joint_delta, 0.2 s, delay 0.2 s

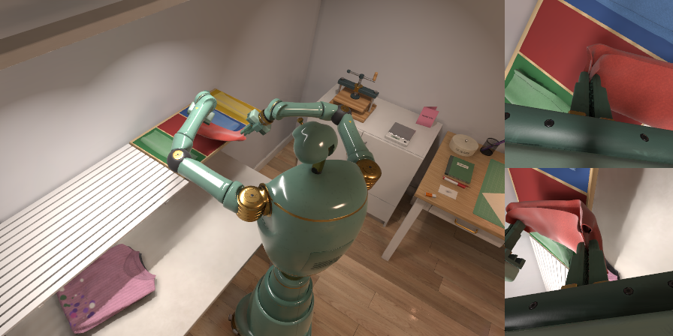R joints 104 16 -86 96 103 -68 134, 485 96 1266, 34 56 -75, -37 -66 -66, 3. L joints 100 43 -80 84 103 -101 32, 615 279 1267, 52 5 -85, -54 -76 -37, 3. Torso joints 447. Base. Camera -684 597 2302, 64 -31 -70, -36 -93 8

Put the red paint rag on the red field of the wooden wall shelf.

R481392481391379552629502 L450468550349418616213501 B500500500
